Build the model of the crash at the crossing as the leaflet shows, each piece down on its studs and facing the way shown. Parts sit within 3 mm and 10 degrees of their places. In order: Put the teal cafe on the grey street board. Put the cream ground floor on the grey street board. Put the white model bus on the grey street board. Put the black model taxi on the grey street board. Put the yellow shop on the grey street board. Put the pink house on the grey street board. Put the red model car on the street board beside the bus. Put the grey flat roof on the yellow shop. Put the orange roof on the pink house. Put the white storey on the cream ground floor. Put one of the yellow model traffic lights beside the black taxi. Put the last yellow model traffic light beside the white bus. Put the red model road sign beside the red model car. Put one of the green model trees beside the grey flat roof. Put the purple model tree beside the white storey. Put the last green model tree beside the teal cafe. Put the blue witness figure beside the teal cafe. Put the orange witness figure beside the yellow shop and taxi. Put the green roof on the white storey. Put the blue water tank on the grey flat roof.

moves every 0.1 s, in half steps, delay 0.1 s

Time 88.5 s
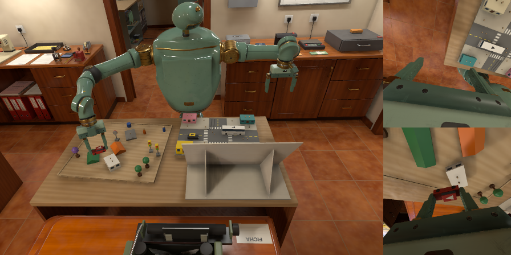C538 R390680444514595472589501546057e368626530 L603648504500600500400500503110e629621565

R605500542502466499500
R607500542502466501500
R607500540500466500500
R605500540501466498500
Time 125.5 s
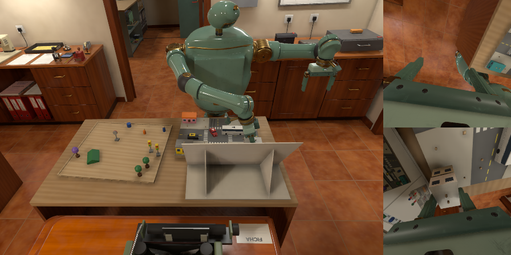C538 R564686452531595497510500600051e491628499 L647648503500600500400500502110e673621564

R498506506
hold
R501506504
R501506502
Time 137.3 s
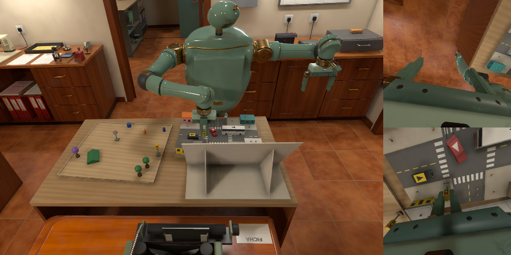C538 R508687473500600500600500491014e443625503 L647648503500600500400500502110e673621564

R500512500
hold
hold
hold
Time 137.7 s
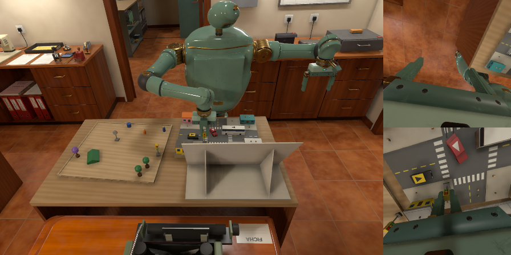C538 R508688473500600500600500491014e443626503 L647648503500600500400500502110e673621564

R500500500
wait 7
R500500500500500500515
R500500500500500500512
hold
R499498502
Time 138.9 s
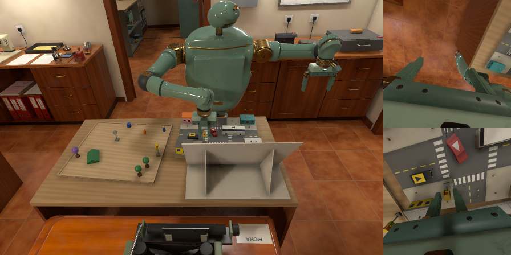C538 R508689473500600500600500491026e443626503 L647648503500600500400500502110e673621564

R499496502
R499486502
R496472499501502498500
R485452496502508499500
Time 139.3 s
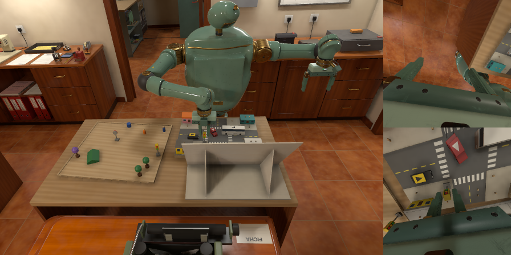C538 R508687473500600500600500491026e443625503 L647648503500600500400500502110e673621564

R467442493504520499500
R438448486504540499500
R414462480506554500500
R405478475509560498500
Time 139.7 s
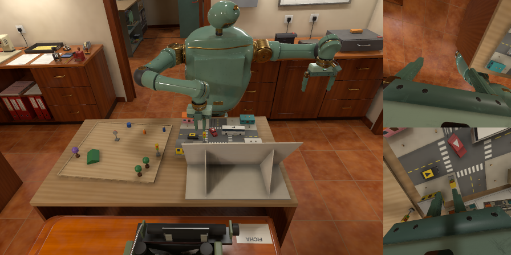C538 R501677471501600502597499475026e438620506 L648648503500600500400500502110e673621564

R405490475509562496500
R403498475507564496500
R403500475505562495500
R404502473506562493500
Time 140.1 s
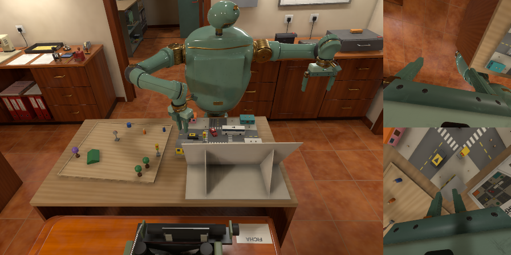C538 R480674466506600506576500434026e426620513 L647648503500600500400500502110e673622564

R406504473506562493500
R408512474504562493500
R415522476502556494500
R439530482501540496500
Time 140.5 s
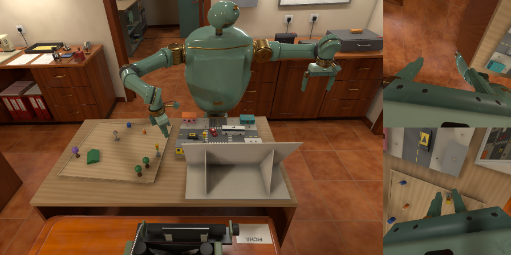C538 R460675460514599506538500408026e418623521 L647648503500600500400500502110e673622564

R466532489501522498500
R486520496
R498508499500502500500
hold
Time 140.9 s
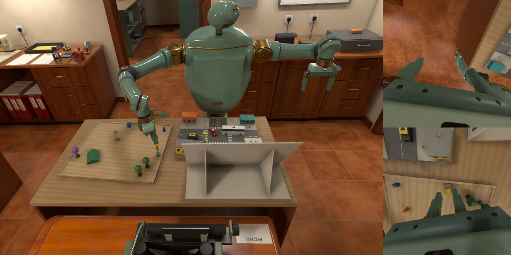C538 R451681458517598503519500402026e416626523 L647648503500600500400500502110e673622564

hold
hold
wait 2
R499506502500504500500
R500516500500510500500
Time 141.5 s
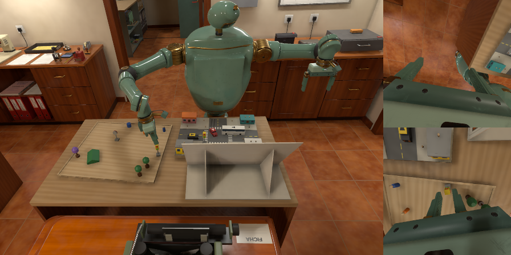C538 R451681458517598503518500402026e416626523 L647648503500600500400500502110e673621564

R500532500
R500542500500504500500
R500536500
R499524502
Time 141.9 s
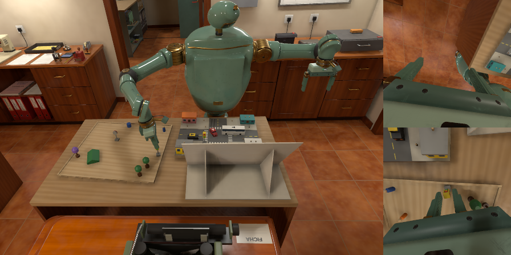C538 R451689458517598503513501401026e416629523 L647648503500600500400500502110e673621564

R499510502
hold
hold
R500498500498500499474
hold
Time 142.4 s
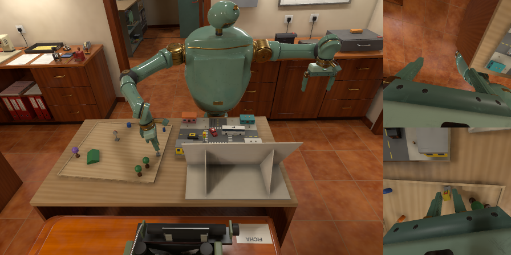C538 R451691458517598503513500401026e416631524 L647648503500600500400500502110e673621564

hold
hold
hold
hold
R499484502
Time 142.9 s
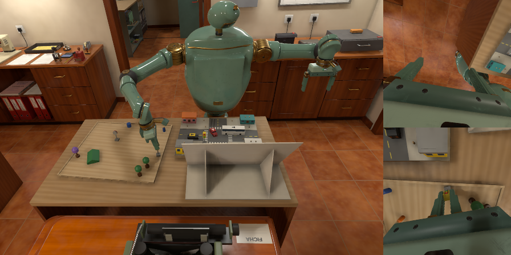C538 R451691458518598502513500401014e416631524 L647648503500600500400500502110e673621564

R501466502
R507438504502502501500
R518418511
R540420521500502500500
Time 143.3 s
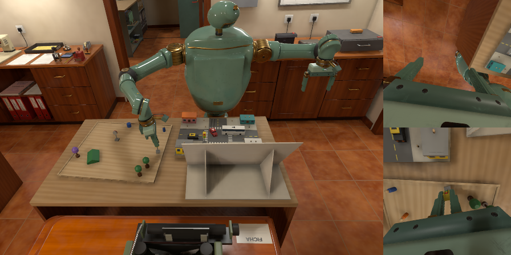C538 R451684458518598502513500401014e415628524 L647648503500600500400500502110e673621564

R564436533500504500500
R584462542500506500500
R595486549502506501500
R600498551502506499500
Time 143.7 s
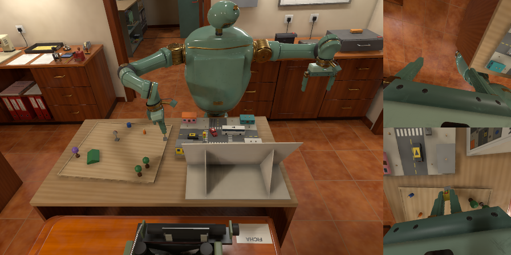C538 R464670464517599501510499400014e415623523 L647648503500600500400500502110e673621564

R600500551501506498500
R600500551501506498500
R600500551501508498500
R600500551501508498500
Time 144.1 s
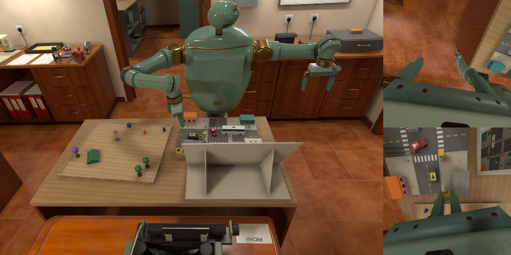C538 R485670474517599500505500400014e420626519 L647648503500600500400500502110e673621564

R601500549501506498500
R600500551501506498500
R599500550500506500500
R599500550500506500500
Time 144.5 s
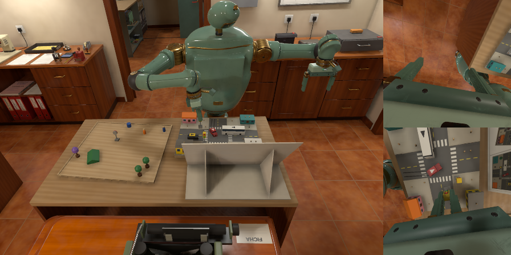C538 R507670484517598500500500400014e431629510 L647648503500600500400500502110e673621564

R600502551501506498500
R601506549501506498500
R597514548501506498500
R590530544501506498500
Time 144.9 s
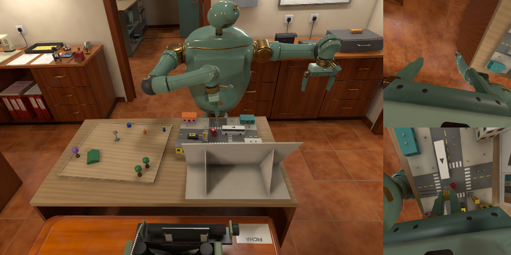C538 R529671495517599499495500400014e449631502 L647648503500600500400500502110e673621564

R577546539501506498500
R551552528
R525546515
R509528504
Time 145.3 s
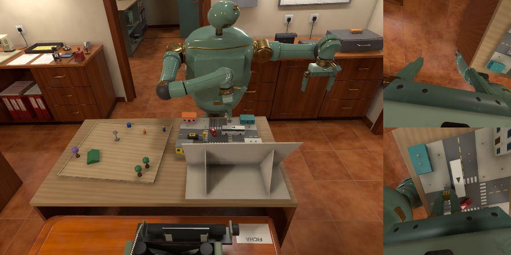C538 R545679503517599499491500400014e465638499 L648648503500600500400500502110e673621564

R502512501
hold
R498500499
hold
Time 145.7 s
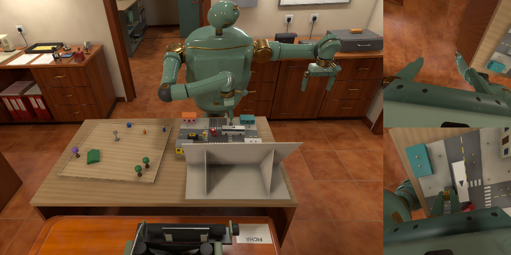C538 R546683503517598499491500400014e465640500 L647648503500600500400500502110e673621564

hold
hold
R499506502
R499514502500502500500
R499514502
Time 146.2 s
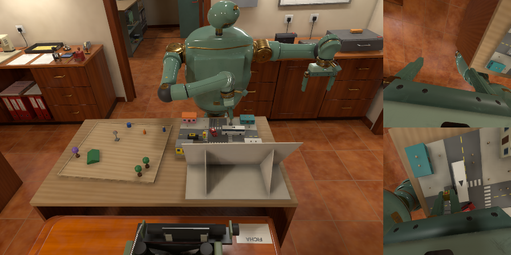C538 R546684503517598499491500400014e465641500 L647648503500600500400500502110e673621564

R500508500
R500508500
R499510502
R499510502
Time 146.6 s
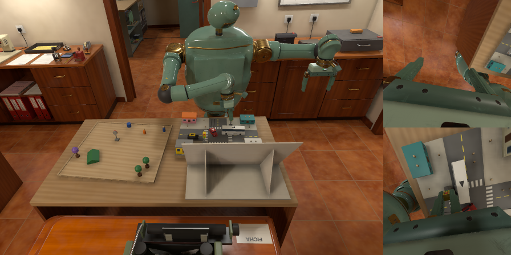C538 R546687503517598498490500400014e465642501 L647648503500600500400500502110e673621564

R499512502
R500508500
hold
hold
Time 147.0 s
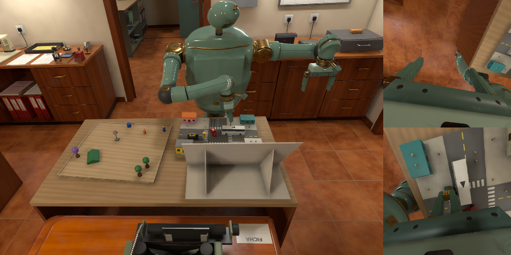C538 R546688503517598498490500400014e465643501 L647648503500600500400500502110e673621564

hold
R500500500
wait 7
R500500500500500500515
R500500500500500500512
hold
R499498502
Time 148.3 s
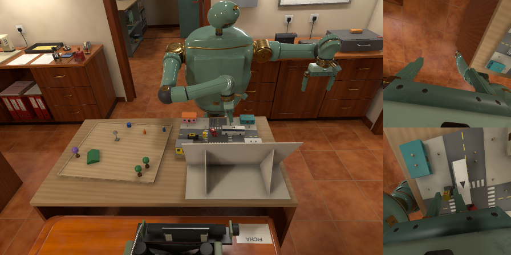C538 R546688503517599499490500400028e465643501 L647648503500600500400500502110e673621564

R499496502
R500484500
R498472499
R494460500
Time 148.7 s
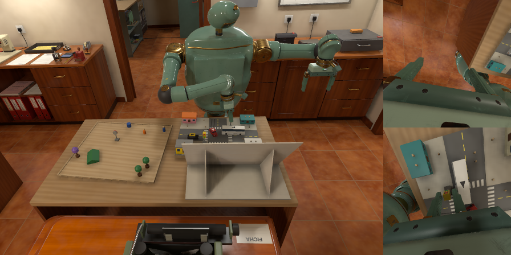C538 R546687503517598499490500400026e465643501 L647648503500600500400500502110e673621564

R482454499
R453464496499500502500
R423482494
R403494491499502502500
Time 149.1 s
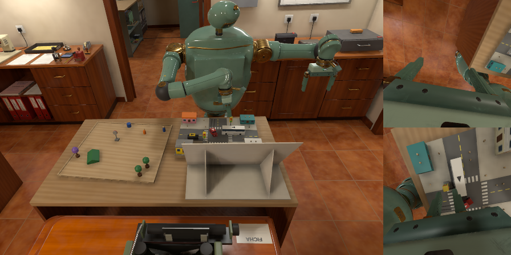C538 R541679503517599498490500400026e461637500 L648649503500600500400500502110e673621564

R395500491501502504495
R391502490500502506500
R391502490
R389500490501502504500
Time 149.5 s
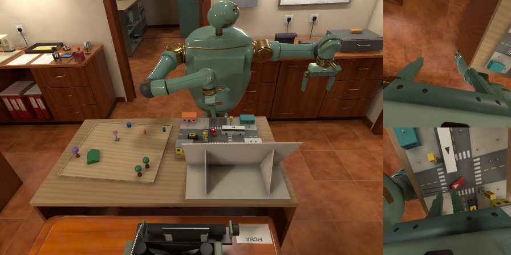C538 R520678501515599498489500401021e441636506 L647648503500600500400500502110e673622564

R389500492503502505500
R390502492500502506500
R391502490500502506500
R391500490501502504500
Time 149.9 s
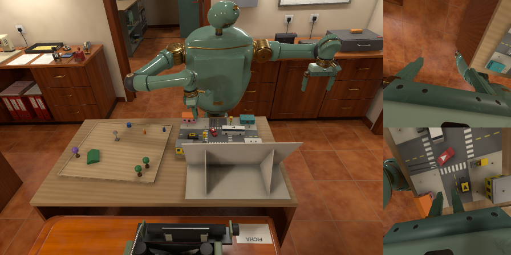C538 R496678499512599498488500401021e421633519 L647648503500600500400500502110e673622564

R389500490501502504500
R389500490500502506500
R389500490500502506500
R391500490501502504500
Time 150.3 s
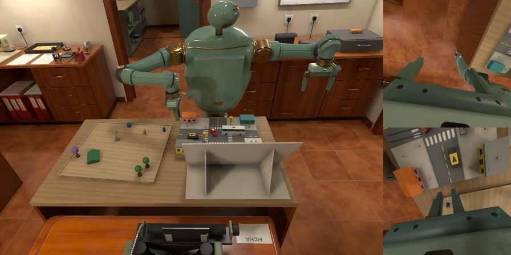C538 R473678497510600498486500401021e407629536 L647648503500600500400500502110e673622564

R391500490501502504500
R391500490500502506500
R391500490500502506500
R391500490501504504500
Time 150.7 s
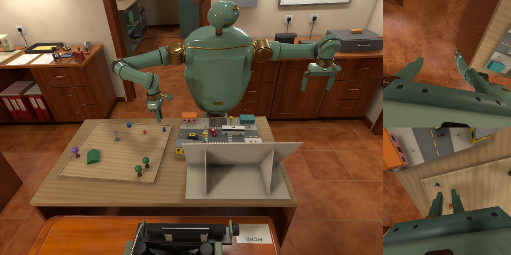C538 R449678495507600499485500401021e400625552 L647648503500600500400500502110e673622564

R391500490501502504500
R391500490501502504500
R391502490500502506500
R391502488500502506500
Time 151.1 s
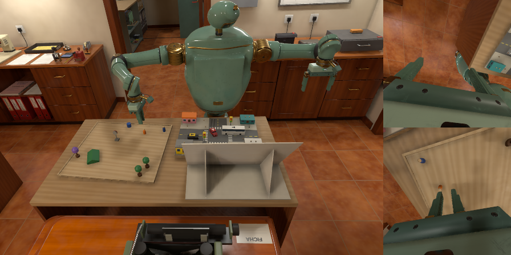C538 R426678494505600499483500401021e397623561 L647648503500600500400500502110e673622564

R393504489
R395510489501502504500
R403516491
R428520492499502504500
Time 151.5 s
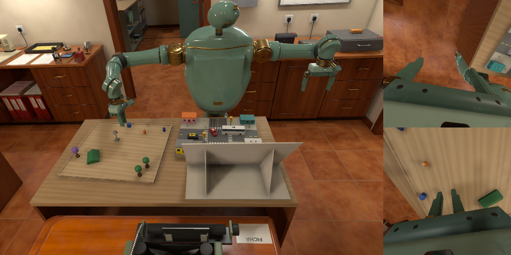C538 R403679492502600500482500402021e397622564 L647648503500600500400500502110e673622564

R454522494499502504500
R478516496
R494508498
hold
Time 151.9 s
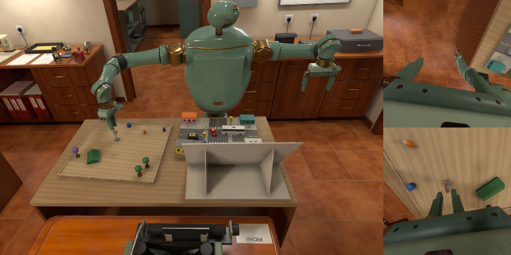C538 R391683491501600500481500402021e397623563 L647648503500600500400500502110e673622564

hold
hold
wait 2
R500508500
R502520501
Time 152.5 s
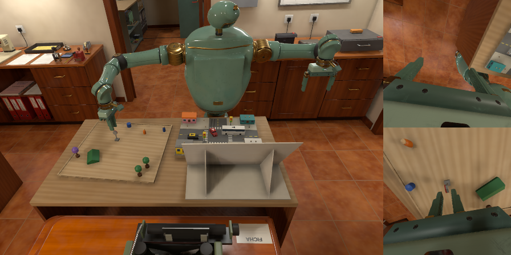C538 R391684491500600500481500402021e397623563 L647648503500600500400500502110e673621564

R502534501
R500540500
R500532500
R499520502
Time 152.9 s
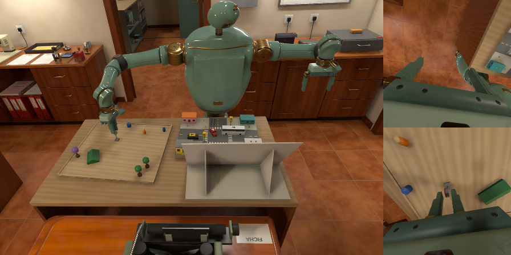C538 R392690491500600500481500402021e397625562 L647648503500600500400500502110e673621564

R499508502
R500502500
hold
R500500500500500500479
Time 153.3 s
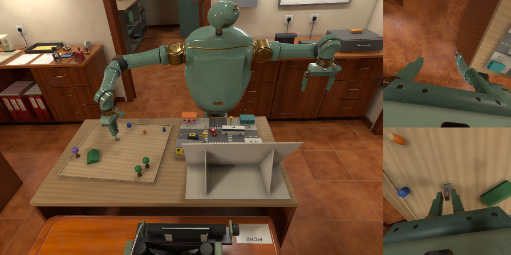C538 R392693491500600500481500402021e397625562 L647648503500600500400500502110e673621564

hold
hold
hold
hold
hold
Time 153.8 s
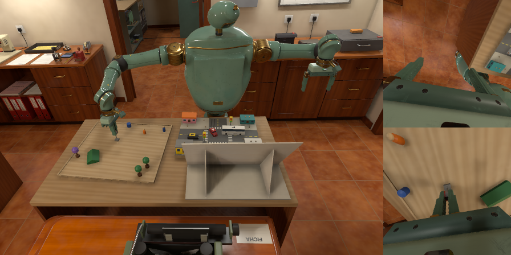C538 R391693491500600500481500402008e397625561 L647648503500600500400500502110e673621564

R504484501
R510466503
R531448506500498500500
R559440511
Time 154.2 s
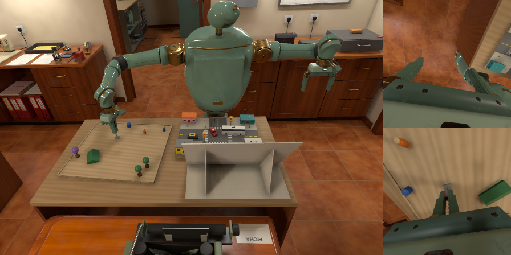C538 R393688491500600500481500402008e397624562 L647648503500600500400500502110e673621564

R585448514500498500500
R603466516
R611482518502498499500
R613492519502496499500e500498484
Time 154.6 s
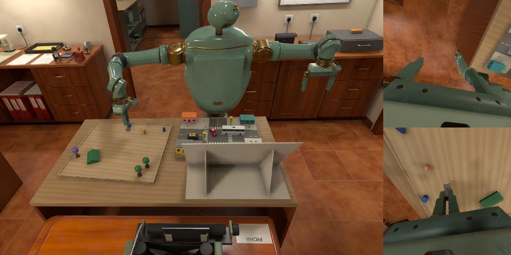C538 R412679493499600499483499402008e397622564 L647648503500600500400500502110e673621564

R613498519
R615498518501498498500
R617500518501498498500
R615500518501496498500
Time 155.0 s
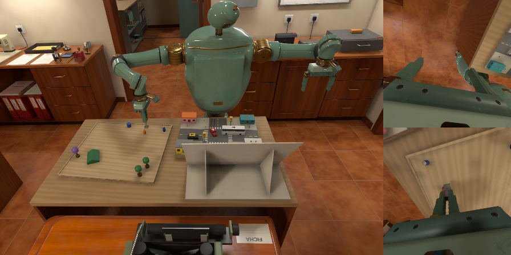C538 R436678497499600500485500401008e398623559 L647648503500600500400500502110e673621564

R613500517
R615500519501498498500
R615500519501498498500e538514419
R615500518501498498500e548512411
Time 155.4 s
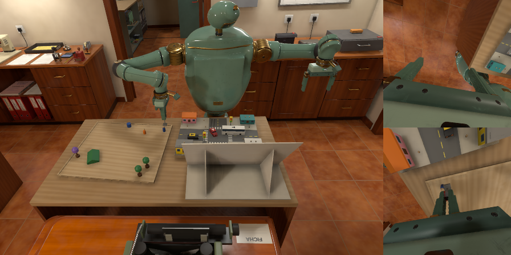C538 R461678500499600500487500401008e402626545 L647648503500600500400500502110e673621564

R613500517501496498500
R613500517
R613502519501498498500
R613506517501498498500
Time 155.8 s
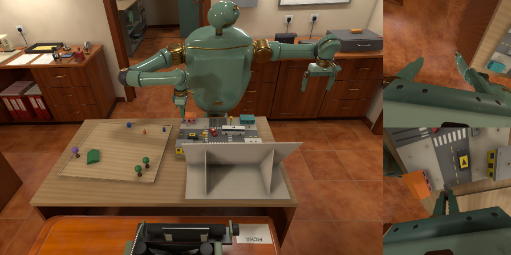C538 R485678503500600500489500401008e414630526 L647648503500600500400500502110e673621564

R611512518
R603518516501498498500
R576526511
R547530508499498498500
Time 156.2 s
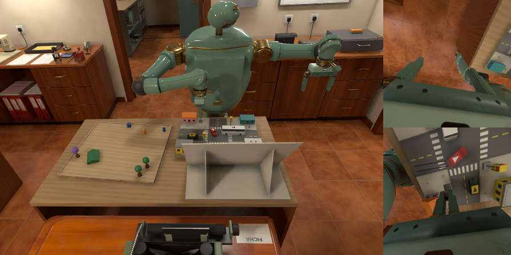C538 R507682506499600500490500400008e434635509 L648648503500600500400500502110e673621564

R522522504
R506510502
hold
R500500500
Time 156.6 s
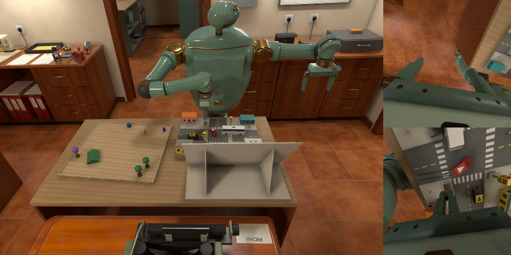C538 R511686507500600500491500400008e440638507 L647648503500600500400500502110e673621564

hold
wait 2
R499506502
R501514504
R501514502
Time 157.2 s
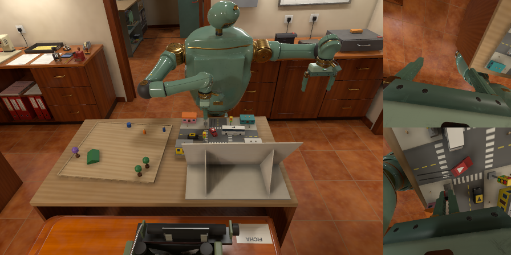C538 R512686507500600500491500400008e440639507 L647648503500600500400500502110e673622564

R500508500500498500500
R500508500
R499508502
R499510502
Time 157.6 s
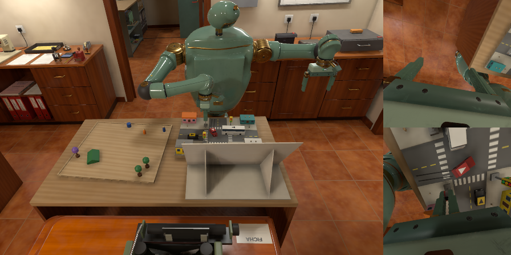C538 R512689507500600500491500400008e440640508 L647648503500600500400500502110e673622564

R500512500
R500512500
hold
hold
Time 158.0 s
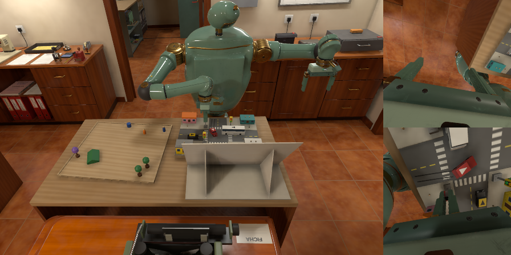C538 R512691507500600500491500400008e440641508 L647648503500600500400500502110e673622564

R500502500500500500515
R500502500500500500513
hold
hold
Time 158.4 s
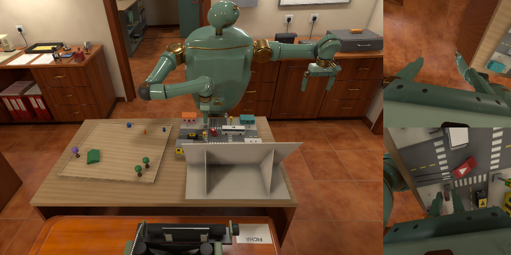C538 R512691507500600500491500400021e440641508 L647648503500600500400500502110e673622564

R499490502
R499476502
R497462497500502500500
R492450492500504500500
